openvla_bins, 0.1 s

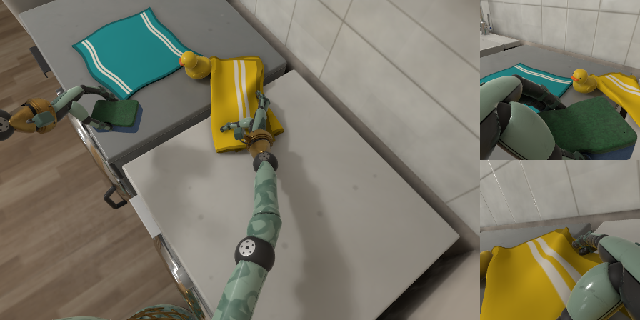R -5 -131 839, -69 -37 62, 65 -69 31, 81, tips 13 -31 89, 18 110 90, 4 110 91. L -275 -101 676, 70 28 65, 0 92 -40, 49, tips 13 -6 104, 18 -68 106, 4 -69 105. Camera 710, 6 -44 -90

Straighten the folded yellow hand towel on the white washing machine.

127 128 127 128 127 127 255 128 128 128 128 128 128 128 128 128 128 128 128 128 128 128 110 128 128 128 128 128 128 128 128 128
